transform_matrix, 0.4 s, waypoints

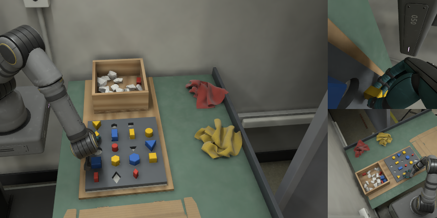R 341 -52 51, 53 56 -64, -76 65 -6, 15, tips 12 19 104, 18 46 105, 4 47 105. Base. Camera 421 -851 897, 15 72 -67, 99 -16 5
matrix: -0.380 -0.759 0.529 0.341 -0.521 0.648 0.556 -0.052 -0.765 -0.064 -0.641 0.051; gripper: 0.015; thumb: 0.012 0.019 0.104; index: 0.018 0.046 0.105; middle: 0.004 0.047 0.105
base: 0.000 0.000 0.000

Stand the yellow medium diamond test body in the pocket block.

matrix: -0.380 -0.759 0.529 0.341 -0.521 0.648 0.556 -0.052 -0.764 -0.064 -0.642 0.051; thumb: 0.012 0.018 0.105; index: 0.018 0.047 0.105; middle: 0.004 0.048 0.105
